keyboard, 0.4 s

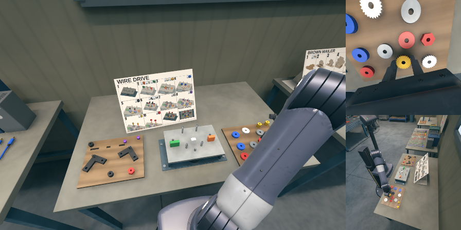R 463 639 393, 0 100 0, 97 0 25, 38. Base. Head -10 46. Camera 677, 0 72 70, 100 0 0

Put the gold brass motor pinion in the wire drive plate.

> a74 r36 s7 e1 x38
